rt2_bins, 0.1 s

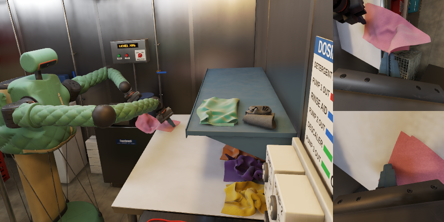R 812 300 917, 48 26 -84, -74 -39 -55, 0. L 564 391 996, 65 -12 -75, -74 13 -67, 2. Base. Camera 1305 -1334 1646, -29 89 -34, 96 28 -8

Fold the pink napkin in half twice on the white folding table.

0 128 128 128 128 128 128 255 128 127 121 129 126 128 255 128 128 128
